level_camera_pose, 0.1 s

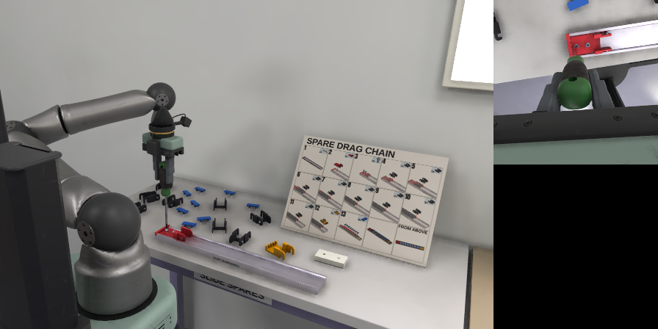R -221 416 1086, -1 100 1, 84 1 -55, 32. Base. Camera 603, 1 32 95, 100 -2 0
R445604522499600501584501445032 B500500500

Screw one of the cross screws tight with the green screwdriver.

R445604522499600501586501449022
